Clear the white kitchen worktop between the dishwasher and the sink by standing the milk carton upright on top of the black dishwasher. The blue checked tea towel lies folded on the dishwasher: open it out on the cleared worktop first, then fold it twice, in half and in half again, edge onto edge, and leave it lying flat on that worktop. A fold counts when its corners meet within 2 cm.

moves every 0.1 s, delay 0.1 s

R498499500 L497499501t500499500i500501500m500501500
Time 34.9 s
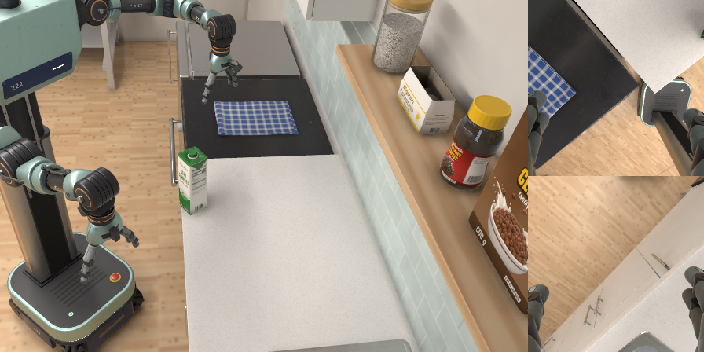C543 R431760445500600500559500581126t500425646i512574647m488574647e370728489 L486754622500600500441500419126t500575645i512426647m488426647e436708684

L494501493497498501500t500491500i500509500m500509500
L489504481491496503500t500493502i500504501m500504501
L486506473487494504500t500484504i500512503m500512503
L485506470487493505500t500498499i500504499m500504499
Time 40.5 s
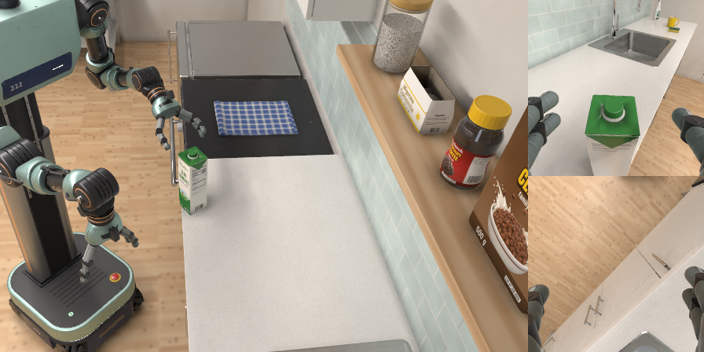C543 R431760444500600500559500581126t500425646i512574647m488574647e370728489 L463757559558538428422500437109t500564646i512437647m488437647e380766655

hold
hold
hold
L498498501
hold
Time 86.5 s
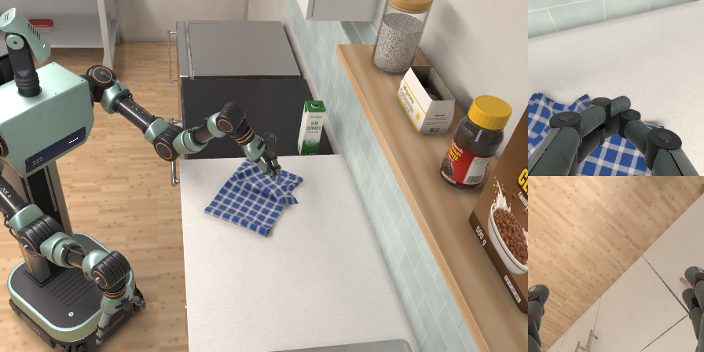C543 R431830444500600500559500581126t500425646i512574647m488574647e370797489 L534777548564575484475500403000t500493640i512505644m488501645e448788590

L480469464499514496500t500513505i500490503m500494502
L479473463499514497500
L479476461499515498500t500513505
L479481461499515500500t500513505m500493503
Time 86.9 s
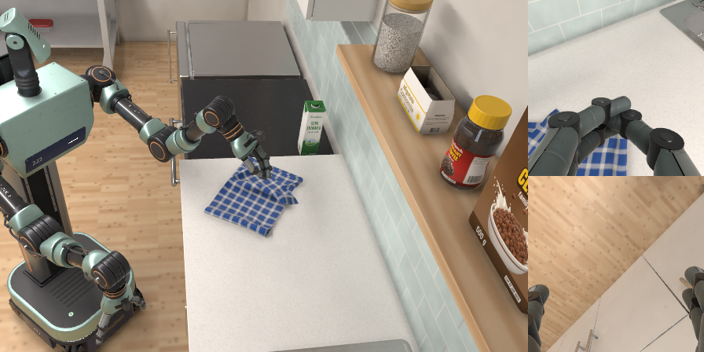C543 R431830444500600500559500581126t500425646i512574647m488574647e370797489 L525764531563571469455500410000t500493640i512506643m488501644e445783582

L479488461499515500500i500489504m500492503
L479496461500515500500t500513505
L479505460500515500500t500513506
L479513461499515500500t500514506i500488505m500491504
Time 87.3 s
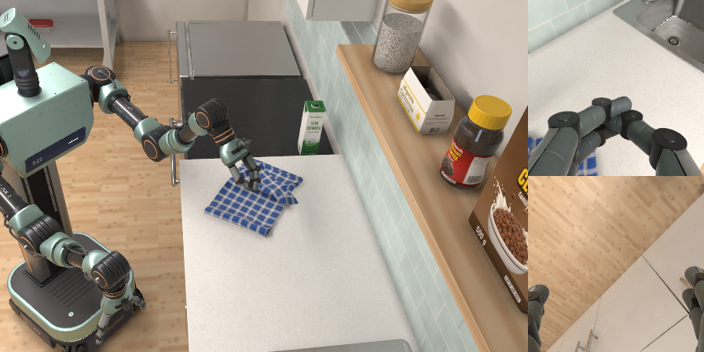C543 R431830444500600500559500581126t500425646i512574647m488574647e370797489 L516761512554571455436500423000t500494639i512506642m488502644e442776575

L480520461499515500500m500490504
L481523462500514500500
L481526465500513500500t500514505i500487505
L481528466499513500500
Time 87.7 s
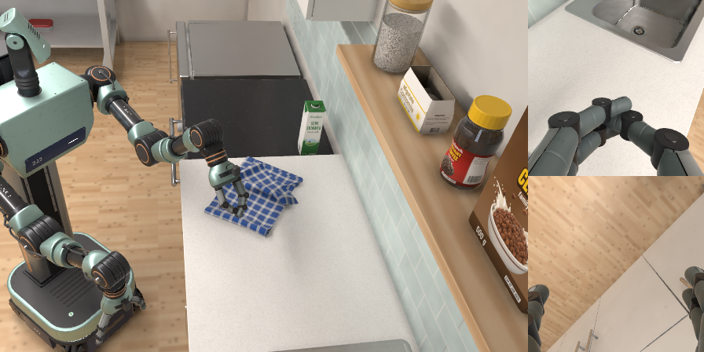C543 R431830444500600500559500581126t500425646i512574647m488574647e370797489 L507770494543571444421500439000t500494639i512506642m488502643e437778570

L482531467499513499500m500489505
L483532468498512499500t500514506i500486506m500488506
L483533469496511499500t500515505
L483534469494510498500
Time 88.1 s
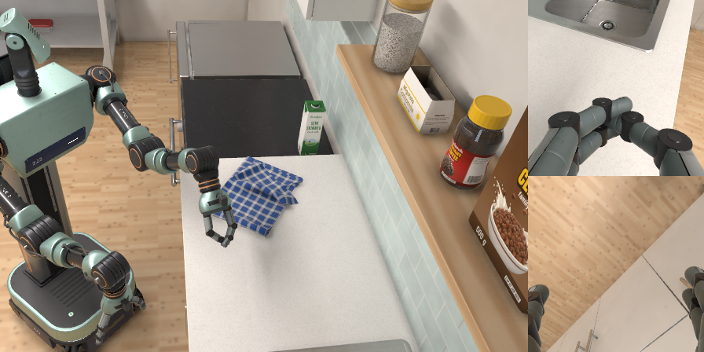C543 R431830444500600500559500581126t500425646i512574647m488574647e370797489 L499785479532570436411500455000t500495638i512507642m488504643e432782567

L483535471492509497500
L484536472490507496500i500486506
L485536473489506496500t500513505m500487506
L486533476490505496500
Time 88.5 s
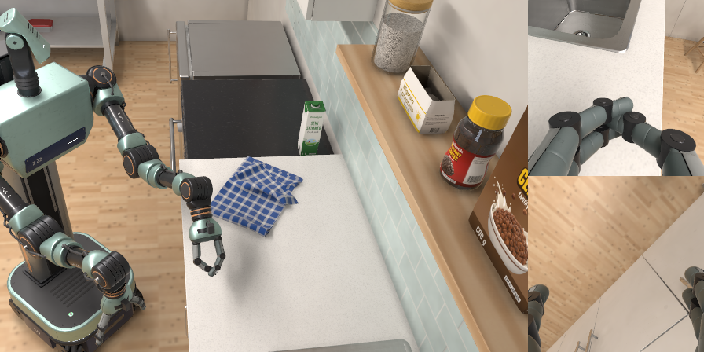C543 R431830444500600500559500581126t500425646i512574647m488574647e370797489 L492801465526560424406499467000t500497638i512507642m488505642e426790566

L489526482492504497500
L491521486494503498500t500513504i500486506
L494515491m500487506
L496510495i500486506
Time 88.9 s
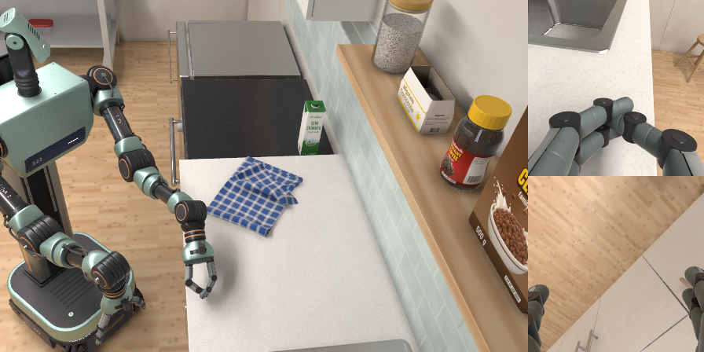C543 R431830444500600500559500581126t500425646i512574647m488574647e370797489 L487812457524551417404500472000t500498637i512508641m488506642e423794566

L497506498t500512504i500487506m500487506
L498503499
hold
hold
